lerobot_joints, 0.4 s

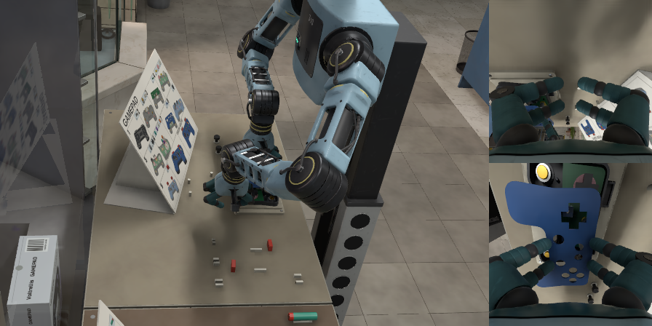R joints 22 27 -87 120 23 -94 83, 188 -29 55, 0 0 -100, 100 10 0, 47, tips 19 -31 115, 19 32 115, -19 32 115, -19 -32 115. L joints 39 57 -90 120 49 -50 -112, 283 116 52, 0 -35 -94, 100 -1 1, 16, tips 19 16 109, 19 -16 109, -19 -16 109, -19 16 109. Torso joints 892. Base. Camera 520 1326 1069, -18 -79 -58, -98 13 12
{"right_j1.pos": 21.6, "right_j2.pos": 26.8, "right_j3.pos": -86.6, "right_j4.pos": 119.6, "right_j5.pos": 23.1, "right_j6.pos": -93.9, "right_j7.pos": 82.9, "right_grip.pos": 42, "right_thumb_x.pos": 18.6, "right_thumb_y.pos": -31.4, "right_thumb_z.pos": 115.0, "right_index_x.pos": 18.6, "right_index_y.pos": 31.8, "right_index_z.pos": 115.4, "right_middle_x.pos": -18.6, "right_middle_y.pos": 31.6, "right_middle_z.pos": 115.2, "right_ring_x.pos": -18.6, "right_ring_y.pos": -31.6, "right_ring_z.pos": 115.3, "left_j1.pos": 39.0, "left_j2.pos": 57.0, "left_j3.pos": -90.1, "left_j4.pos": 120.3, "left_j5.pos": 49.4, "left_j6.pos": -50.3, "left_j7.pos": -111.6, "left_grip.pos": 14, "left_thumb_x.pos": 18.6, "left_thumb_y.pos": 16.3, "left_thumb_z.pos": 109.2, "left_index_x.pos": 18.6, "left_index_y.pos": -15.9, "left_index_z.pos": 108.9, "left_middle_x.pos": -18.6, "left_middle_y.pos": -15.7, "left_middle_z.pos": 109.0, "left_ring_x.pos": -18.6, "left_ring_y.pos": 15.7, "left_ring_z.pos": 108.9, "t1.pos": 891.8, "forward.pos": 0.0, "left.pos": 0.0, "turn_left.pos": 0.0}

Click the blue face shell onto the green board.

{"right_j1.pos": 20.1, "right_j2.pos": 23.2, "right_j3.pos": -85.9, "right_j4.pos": 116.8, "right_j5.pos": 21.5, "right_j6.pos": -94.8, "right_j7.pos": 87.0, "right_grip.pos": 29, "right_thumb_x.pos": 18.6, "right_thumb_y.pos": -19.5, "right_thumb_z.pos": 110.1, "right_index_x.pos": 18.6, "right_index_y.pos": 14.9, "right_index_z.pos": 108.4, "right_middle_x.pos": -18.6, "right_middle_y.pos": 14.6, "right_middle_z.pos": 108.2, "right_ring_x.pos": -18.6, "right_ring_y.pos": -14.8, "right_ring_z.pos": 108.4, "left_j1.pos": 39.0, "left_j2.pos": 57.0, "left_j3.pos": -90.1, "left_j4.pos": 120.3, "left_j5.pos": 49.4, "left_j6.pos": -50.2, "left_j7.pos": -111.7, "left_grip.pos": 14, "left_thumb_x.pos": 18.6, "left_thumb_y.pos": 16.4, "left_thumb_z.pos": 109.3, "left_index_x.pos": 18.6, "left_index_y.pos": -15.8, "left_index_z.pos": 109.0, "left_middle_x.pos": -18.6, "left_middle_y.pos": -15.3, "left_middle_z.pos": 108.2, "left_ring_x.pos": -18.6, "left_ring_y.pos": 15.9, "left_ring_z.pos": 109.0, "t1.pos": 891.8, "forward.pos": 0.0, "left.pos": 0.0, "turn_left.pos": 0.0}
